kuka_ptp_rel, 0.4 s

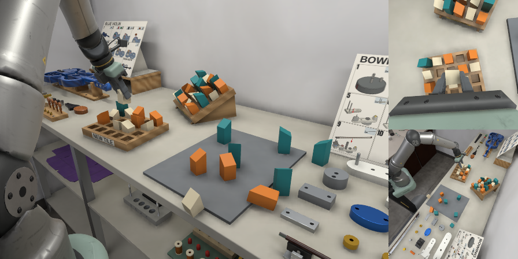R joints 24 42 13 81 -38 47 74, 667 -240 148, 20 -37 -91, -90 -43 -2, 31. Torso joints 545. Base. Camera -256 -128 406, 85 -34 -41, -38 -92 -4

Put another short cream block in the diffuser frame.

PTP_REL {A1 -10.45, A2 2.17, A3 -2.42, A4 -1.79, A5 -4.53, A6 1.00, A7 7.66}
GRIP(20.9)
